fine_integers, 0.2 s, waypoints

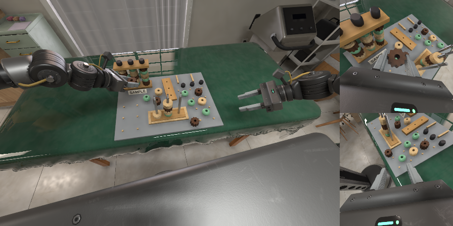R 357 -391 174, 33 69 -65, 90 -43 1, 54. L 583 49 184, 41 -65 -64, -84 -54 0, 45. Camera 118 -17 598, 52 -13 -84, -24 -97 0
35703,-39119,17391,-21162,-13406,-9864,5421,58289,4861,18376,22152,-12169,10319,4527

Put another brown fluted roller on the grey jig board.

35684,-39131,17389,-21162,-13294,-9939,5421,60042,6314,14801,21808,-12608,10122,4246
